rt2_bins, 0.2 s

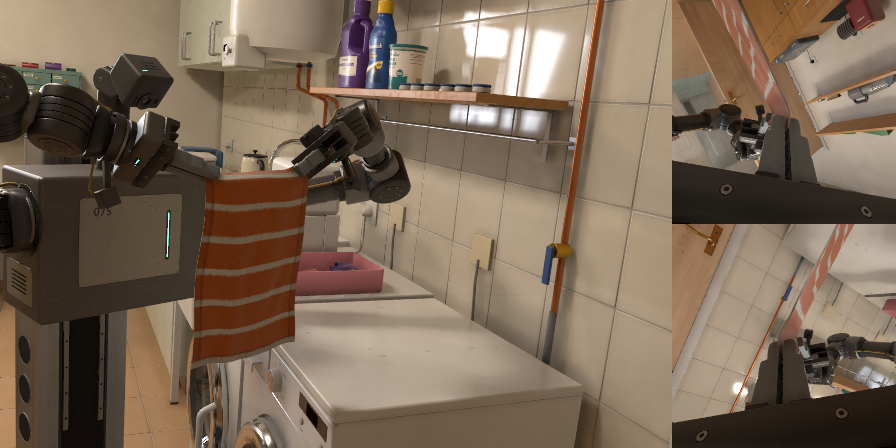R 481 -80 1259, 27 91 -31, -79 3 -61, 2. L 476 103 1259, 31 -90 -31, 79 6 61, 2. Base. Camera 1262 -645 1375, -67 72 -18, 72 69 8

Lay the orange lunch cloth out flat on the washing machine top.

0 128 129 128 128 128 128 255 128 129 128 128 128 128 255 129 128 145
